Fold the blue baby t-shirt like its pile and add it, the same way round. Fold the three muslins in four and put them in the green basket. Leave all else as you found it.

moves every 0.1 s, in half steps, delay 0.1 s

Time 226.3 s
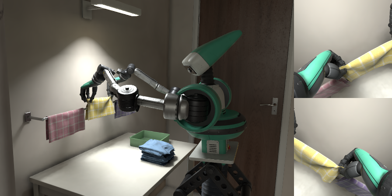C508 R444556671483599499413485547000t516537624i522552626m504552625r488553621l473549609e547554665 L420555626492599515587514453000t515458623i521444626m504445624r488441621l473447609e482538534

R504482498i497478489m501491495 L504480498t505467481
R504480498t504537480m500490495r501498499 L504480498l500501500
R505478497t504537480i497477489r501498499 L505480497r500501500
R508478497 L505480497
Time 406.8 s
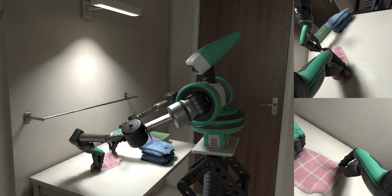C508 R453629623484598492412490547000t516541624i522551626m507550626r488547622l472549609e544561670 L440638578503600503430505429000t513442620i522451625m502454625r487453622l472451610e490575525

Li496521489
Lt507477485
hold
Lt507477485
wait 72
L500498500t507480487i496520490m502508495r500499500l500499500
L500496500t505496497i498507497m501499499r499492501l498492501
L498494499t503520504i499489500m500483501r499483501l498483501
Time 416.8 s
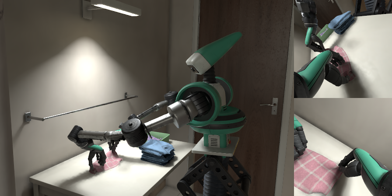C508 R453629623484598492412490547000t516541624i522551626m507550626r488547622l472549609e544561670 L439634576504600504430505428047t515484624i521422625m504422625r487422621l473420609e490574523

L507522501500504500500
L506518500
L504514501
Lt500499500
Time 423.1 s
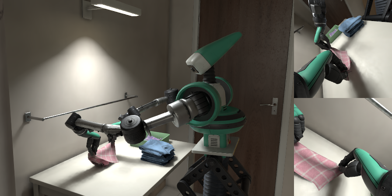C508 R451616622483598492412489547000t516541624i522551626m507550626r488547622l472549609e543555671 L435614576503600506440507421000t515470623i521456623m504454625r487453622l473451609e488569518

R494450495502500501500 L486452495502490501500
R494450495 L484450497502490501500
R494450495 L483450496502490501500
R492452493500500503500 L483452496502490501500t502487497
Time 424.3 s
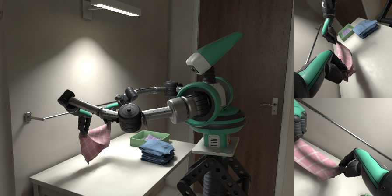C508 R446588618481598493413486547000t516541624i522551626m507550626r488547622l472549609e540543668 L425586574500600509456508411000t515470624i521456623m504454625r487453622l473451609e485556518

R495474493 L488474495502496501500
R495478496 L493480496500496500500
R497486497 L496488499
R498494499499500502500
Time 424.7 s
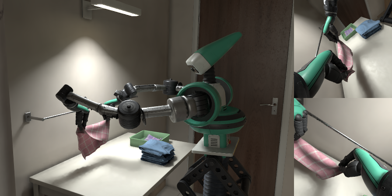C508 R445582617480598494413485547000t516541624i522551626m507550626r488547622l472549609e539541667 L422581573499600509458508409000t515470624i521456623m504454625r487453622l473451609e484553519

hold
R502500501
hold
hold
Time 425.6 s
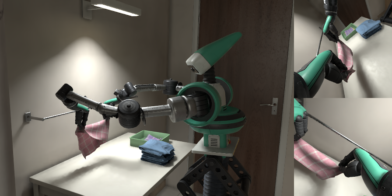C508 R445582617480598494413485547000t516541624i522551626m507550626r488547622l472549609e539540667 L422580573499600509459508409000t515470624i521456623m504454625r487453622l473451609e484553519

hold
hold
hold
R507506495502500501500 L505504497
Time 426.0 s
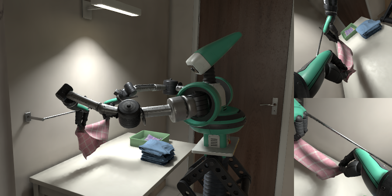C508 R445582617480598494413485547000t516541624i522551626m507550626r488547622l472549609e539540667 L422580573499600509459508409000t515470624i521456623m504454625r487453622l473451609e484553519

R514512493e503500505 L514510493502500501500
R519518490502500501500e503500505 L519516490
R520518489502500501500 L520518486
R523522488502500501500 L522520487
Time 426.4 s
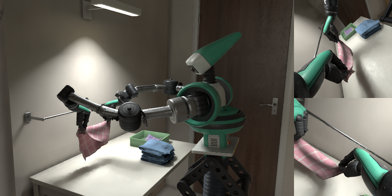C508 R447584615479598494413484547000t516541624i522551626m507550626r488547622l472549609e540541667 L424582572498600509459508409000t515470624i521456623m504454625r487453622l473451609e485556515

R523524488502500501500 L525524487
R525526487503500503500 L526528485502500501500
R529530485 L526530485
R530532484503500503500 L527532484
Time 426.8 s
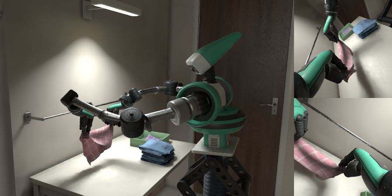C508 R452590612477597496413482546000t516541624i522551626m507550626r488547622l472549609e540543669 L430588569498599510459508409000t515470624i521456623m504454625r487453622l473451609e489561505

R529534485 L530532484502498501500
R530538484503502503500e500510500 L530536484
R533540484 L531538482500498503500
R531540482503500503500 L531540482500496503500
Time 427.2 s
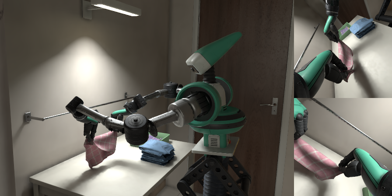C508 R458596610476597498414480546000t516541624i522551626m507550626r488547622l472549609e540546669 L435594566497599510459508409000t515470624i521456623m504454625r487453622l473451609e493564499

R531540482503500503500 L531540482502496501500
R533542484503500503500 L533542484502496501500
R533544484503500503500 L534542482502496501500
R533544484503500503500e497518492 L534542482502496501500
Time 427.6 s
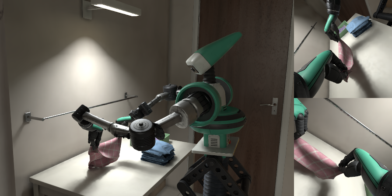C508 R464605606474596500414477546000t516541624i522551626m507550626r488547622l472549609e540550668 L441603562495599511462508408000t515470624i521456623m504454625r487453622l473451609e499566490

R534544482503500503500e496516489 L533542481502496501500
R531542482503500503500 L531544482
R531542482503500503500 L531542482500496503500
R533544484504502501500 L531542482
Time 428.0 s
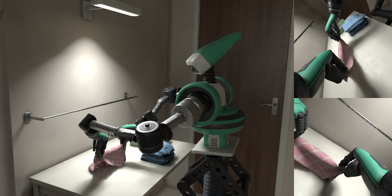C508 R472615602472596502415474545000t516541624i522551626m507550626r488547622l472549609e539555665 L449614558493599511464508407000t515470624i521456623m504454625r487453622l473451609e507565480

R532540485504502501500 L531540482502496501500
R530538484503500503500 L530538484502496501500
R529538485e496518486 L527536484
R527536487502500501500 L526534485500498500500
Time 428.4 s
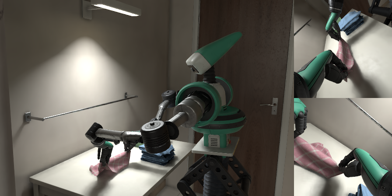C508 R478624598470595504416471545000t516541624i522551626m507550626r488547622l472549609e539560662 L455622554491599511467508406000t514470624i521456623m504454625r487453622l473451609e512562475

R525532487502500501500 L526532485
R525530487502500501500 L525530487
R525528487502500501500 L525528487
R523524488502500501500 L522524487
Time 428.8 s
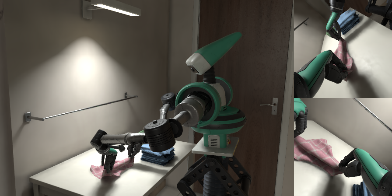C508 R483630596469595505416470545000t516541624i522551626m507550626r488547622l472549609e539563660 L460628552491599511468508406000t514470624i521456623m504454625r487453622l473451609e514561472

R519522490500500503500 L519520490
R518520492 L518518492
R514516493502500501500 L515516492
R508508497
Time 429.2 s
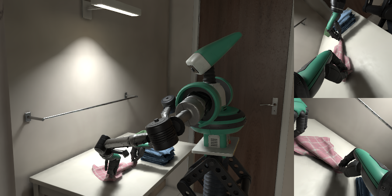C508 R487635593468595506416469545000t516541624i522551626m507550626r488547622l472549609e539568658 L464633549492599511468508406000t514469624i521455623m504454625r487453622l473451609e516558470

hold
L500500500
R500500500
Re497494497
hold
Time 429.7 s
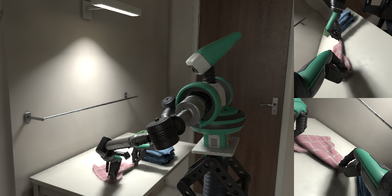C508 R488636593468594506416468545000t516541624i522551626m507550626r488547622l472549609e539568657 L465634549492599511468508406000t515469624i521455624m504454625r487453622l473451609e516558470

L501500498
L502502494
L506504490
L506504487
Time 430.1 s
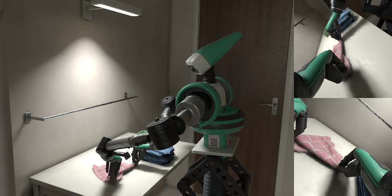C508 R488636593468594506416468545000t516541624i522551626m507550626r488547622l472549609e539567657 L465634548492599511468508406000t515469624i521455624m504454625r487453622l473451609e516558470

L508506485
L506506484
L508506485
L506504487
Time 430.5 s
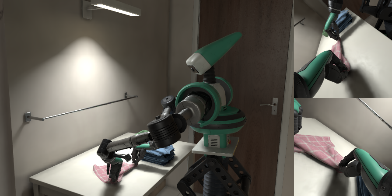C508 R488636593468594506416468545000t516541624i522551626m507550626r488547622l472549609e539567657 L466636546492599511468508406000t515469624i521455624m504454625r487453622l473451609e517556469

L504502493
L501500496
hold
hold
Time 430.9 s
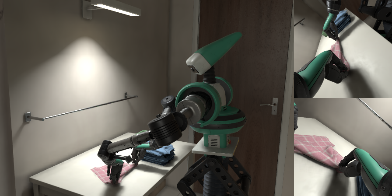C508 R488636593468594506416468545000t516541624i522551626m507550626r488547622l472549609e539567657 L467636544492599511468508406000t515469624i521455624m504453625r487453622l473451609e518554468

L500500500
hold
Lt502490497i500502499m500501499r500497500l499497501
Lt501500500i501489503m499488501r499489501l497487502
Lt501511501i501472504m499472503r499477502l498474501
L501498498t500515501i500471502m500473500r500477500l501474499
Li499482499r501485499
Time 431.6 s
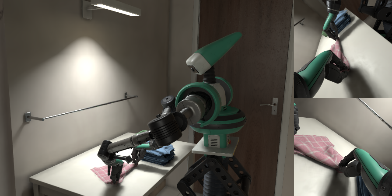C508 R488636593468594506416468545000t516541624i522551626m507550626r488547622l472549609e539567657 L467636544492599511468508406013t515471624i522445627m503440627r486441623l470438611e518554468

Li499489498m501493498r501491498l502492498
Li500494499r501494499
Ll500499500
Lr500498500
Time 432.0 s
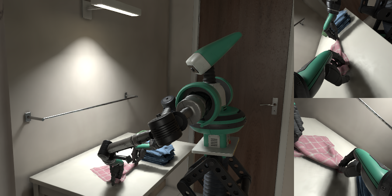C508 R488636593468594506416468545000t516541624i522551626m507550626r488547622l472549609e539567657 L467636544492599511468508406046t515484625i521423626m504423626r487424621l473420609e518554468

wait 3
L501500498
hold
L501498498
L501496498
L500496497
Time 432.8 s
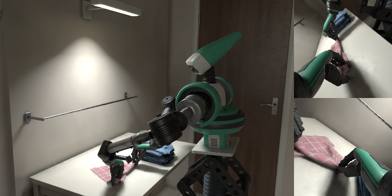C508 R488636593468594506416468545000t516541624i522551626m507550626r488547622l472549609e539567657 L468636543492599511468508406047t515484625i521422625m504422626r488422621l473420609e518554468

L500498497
L500496497
L500492497500498500500
L498484499500496500500
